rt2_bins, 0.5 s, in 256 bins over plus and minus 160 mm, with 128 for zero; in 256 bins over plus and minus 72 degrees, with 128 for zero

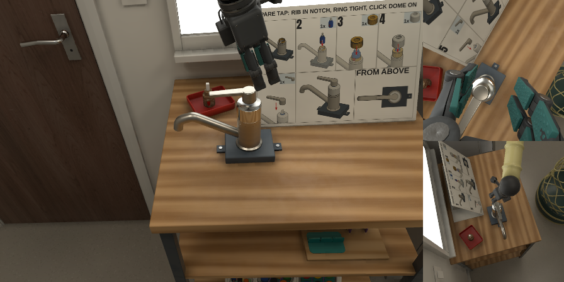R 808 -54 1079, 2 -31 -95, -99 12 -7, 58. Camera 272 209 1450, 70 -19 -69, -33 -94 -7

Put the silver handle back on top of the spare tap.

0 81 116 146 122 110 131 124
